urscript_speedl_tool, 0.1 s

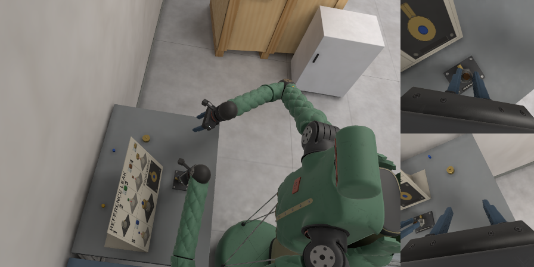R 167 1353 883, -57 81 14, 24 0 97, 70. L 110 1462 649, -30 89 35, 77 0 64, 26. Camera 2388, 11 85 52, 99 -13 0

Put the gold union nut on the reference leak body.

speedl(in_tool([0.060, -0.030, 0.069, 0.27, -0.16, -0.40]), a=5) # right
rq_move(93) # right
speedl(in_tool([0.033, -0.009, -0.088, 0.01, 0.04, 0.00]), a=5) # left
rq_move(172) # left
